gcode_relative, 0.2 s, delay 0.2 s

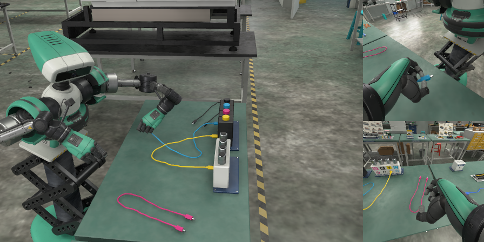R 492 -294 1045, 11 53 -84, 98 -21 0, 19, tips 17 23 106, 17 71 107, 6 44 74, -10 41 66, -22 39 60. L 407 141 892, -49 10 -87, 21 98 0, 3, tips 17 -33 107, 18 -57 107, 6 -45 62, -10 -43 55, -22 -42 51. Base. Camera 1214 -1145 1754, -37 80 -48, 91 41 -3

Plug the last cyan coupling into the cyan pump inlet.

T2 G91 G1 X0.1 Y0.0 Z-0.6 A0.0 B0.0 C0.0 S0.0
